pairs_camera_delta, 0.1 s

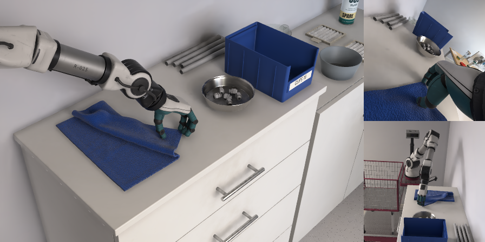R -24 26 1280, -1 79 61, 86 -31 41, 41, tips 15 19 124, 21 74 125, 4 74 125, -13 75 122. Camera 1783, 0 -78 -62

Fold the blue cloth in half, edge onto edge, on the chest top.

position x=+0 y=+2 z=+2 rotation rx=+0.0 ry=+0.0 rz=+0.1 grip=-1 thumb thumb_x=+0 thumb_y=+0 thumb_z=+0 index index_x=-1 index_y=+0 index_z=+0 ring ring_x=+0 ring_y=-1 ring_z=+0
